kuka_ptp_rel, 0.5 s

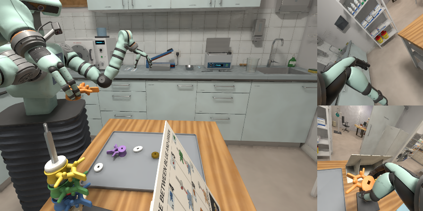R joints -45 76 81 124 109 -109 113, 293 -548 1180, 35 17 -92, 43 -90 0, 39, tips 13 13 105, 17 64 105, 3 64 105. L joints 64 -14 24 108 43 -160 55, 535 166 1109, 0 0 -100, -100 0 0, 81, tips 13 10 103, 18 -89 104, 3 -90 105. Torso joints 271. Base. Camera 417 -988 1305, 17 91 -37, 98 -19 -1

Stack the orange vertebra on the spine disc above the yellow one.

R: PTP_REL {A1 -2.24, A2 4.84, A3 1.49, A4 -5.15, A5 -0.86, A6 -11.95, A7 19.77}
R: GRIP(23.9)
L: PTP_REL {A1 0.42, A2 -0.12, A3 0.27, A4 -0.02, A5 -0.03, A6 -0.33, A7 0.05}
SET_torso({t1 -1.5})
